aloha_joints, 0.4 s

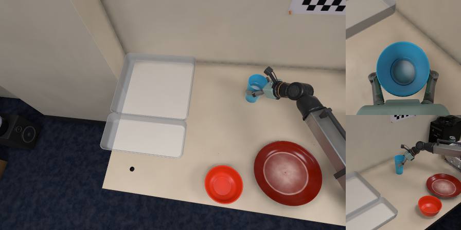R joints -24 84 184 184 32 -44 135, 907 466 100, 45 60 -66, 80 -60 0, 73. Torso joints 587. Base. Camera 311 647 1069, 39 16 -91, 15 -98 -11
[-0.410, 1.466, 0.184, 0.184, 0.564, -0.775, 2.353, 0.76, 0.587, 0.000, 0.000, 0.000]

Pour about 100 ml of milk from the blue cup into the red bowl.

[-0.410, 1.480, 0.184, 0.184, 0.558, -0.787, 2.362, 0.57, 0.587, 0.000, 0.000, 0.000]
